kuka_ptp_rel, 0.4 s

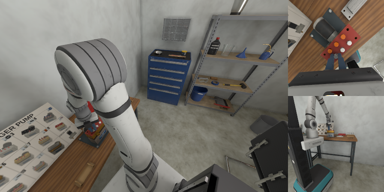R joints -5 9 129 0 42 27, 436 33 942, 0 0 -100, -38 -92 0, 12. Torso joints 455. Base. Head -51 40. Camera -23 84 1496, 48 -59 -64, -77 -63 0

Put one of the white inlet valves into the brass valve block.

PTP_REL {A1 0.00, A2 0.09, A3 0.14, A4 0.00, A5 -0.23, A6 0.00}
GRIP(26.0)
